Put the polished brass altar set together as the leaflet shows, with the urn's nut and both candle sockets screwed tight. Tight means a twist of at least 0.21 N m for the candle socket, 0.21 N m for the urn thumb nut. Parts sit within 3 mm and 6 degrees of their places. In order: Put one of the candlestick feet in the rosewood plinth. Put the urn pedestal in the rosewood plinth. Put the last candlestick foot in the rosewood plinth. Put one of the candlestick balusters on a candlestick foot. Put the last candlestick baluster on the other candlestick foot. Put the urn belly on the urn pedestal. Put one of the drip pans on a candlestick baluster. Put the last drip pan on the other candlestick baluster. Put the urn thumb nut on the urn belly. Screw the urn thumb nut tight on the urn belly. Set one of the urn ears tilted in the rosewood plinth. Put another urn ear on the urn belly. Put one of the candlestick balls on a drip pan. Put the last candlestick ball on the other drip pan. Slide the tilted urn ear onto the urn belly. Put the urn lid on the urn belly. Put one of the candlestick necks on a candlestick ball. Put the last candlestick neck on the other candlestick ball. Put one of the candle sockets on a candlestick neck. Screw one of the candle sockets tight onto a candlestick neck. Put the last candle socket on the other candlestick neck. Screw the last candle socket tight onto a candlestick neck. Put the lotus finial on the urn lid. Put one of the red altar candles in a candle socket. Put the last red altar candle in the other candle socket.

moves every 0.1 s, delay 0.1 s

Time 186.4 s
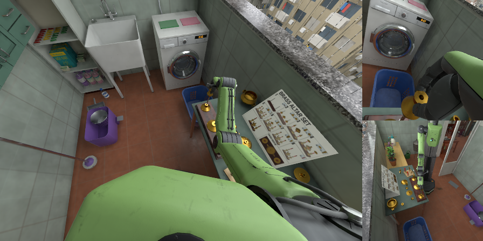C561 R550652389488598513521490597013t515532624i524562625m505559625r490543556e544614286

R499513498502509508500
R499513498503509508500t501518494i498488496
R499513498503509508500
R499516498503508508500m501493498
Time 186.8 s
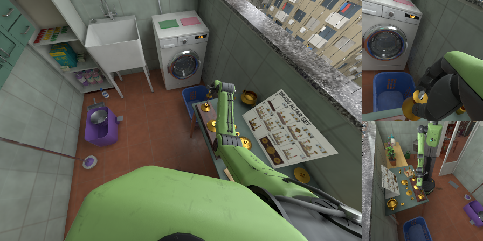C561 R550657389480596519535489593013t515532624i524562626m505559624r490543556e544616284

R498523499502506505500
R498531499
R498534499500501501500
R498532500t504517494m500491496
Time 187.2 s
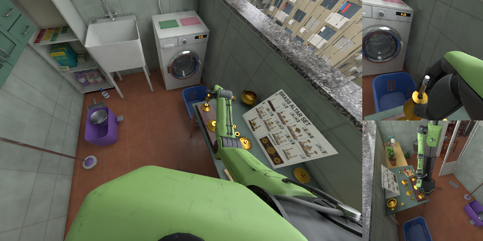C561 R550666389475594524544489589013t513533624i524561626m506561625r490543556e544617282

R498525500
R498517499500500500500t504513496i498491497m500493497
R498509499t501505499i499497499m500498499
R498504499t500499500i500501500m500501500
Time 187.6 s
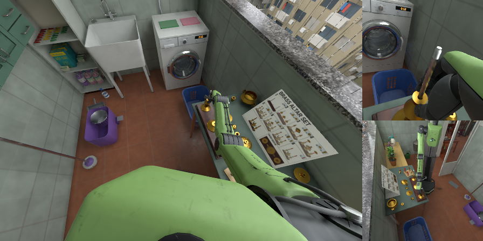C561 R550677389475594524544490589013t512533624i524562626m506561625r490543556e545615285

Rt500498500i500501500m500502500
Rt500497500i500502499m500503500
Rt500496500i500503499m500504500
Rt502489500i500511499m500513500r500498504
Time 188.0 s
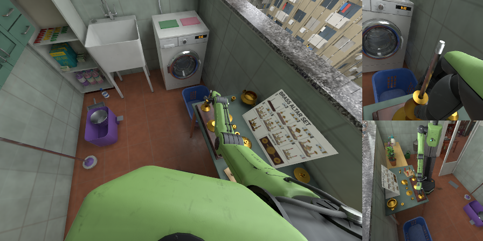C561 R550678389474594524544490589018t512531624i524565626m506563625r490543556e545614285

R500500500i499511499m500511500r500497506
Rt502492500i499508500m500508500r500498508
Rt502497500i500501500m500502500
R500497500r500500504
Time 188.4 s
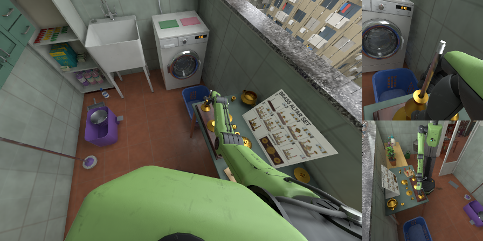C561 R550678389474594524544490589040t514521624i523576625m506575625r490540562e545614285

R500489500
R502480500i500499500
R510474499501502500500
R520475498502505500500
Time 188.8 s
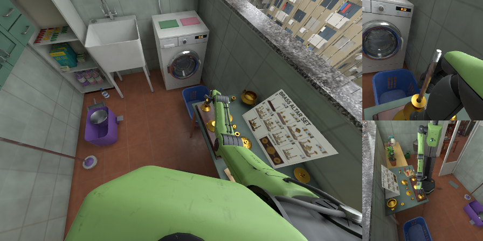C561 R550674389474594524544490589040t515520624i524575625m506575625r490540566e545615284

R533483499499507501500
R543492502497509501500
R548502507498510500500
R546509509500509500500
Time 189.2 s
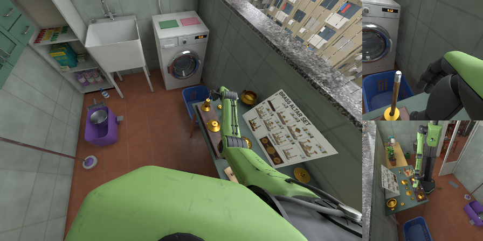C561 R563666389476594525553490584040t515520624i524575625m506575625r490540566e551616283

R539510509501507499500
R530508507501505499500
R517504504
hold
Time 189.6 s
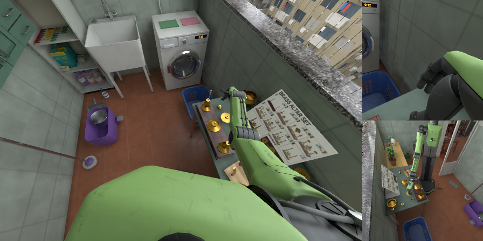C561 R579670392479594528561490578040t515520624i524575625m506575625r490540566e559608290

hold
R501500499
hold
hold
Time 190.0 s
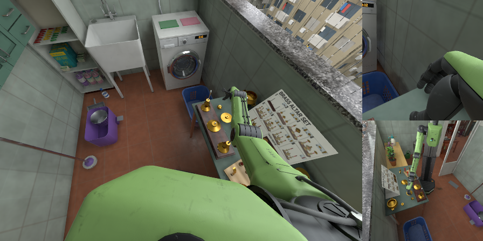C561 R581670393480594528562490578040t515520624i524575625m506575625r490540566e560607291

R501501500
hold
hold
hold
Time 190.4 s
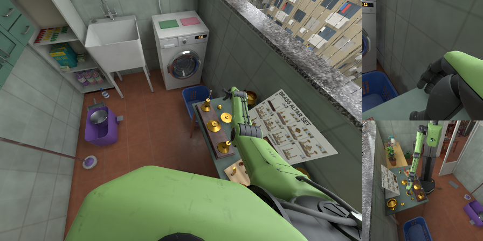C561 R581671393480594528562490578040t515520624i524575625m506575625r490540566e560607291

hold
Rt500496501i500505501m500502500r500500502
Rt500486502i499516502m499510501r500499516
Rt500475500i498522501m499522501r498514542
Rt500473498i497521499m498527500r497543554
Ri498517497m498522499r496559540
Rr499554515
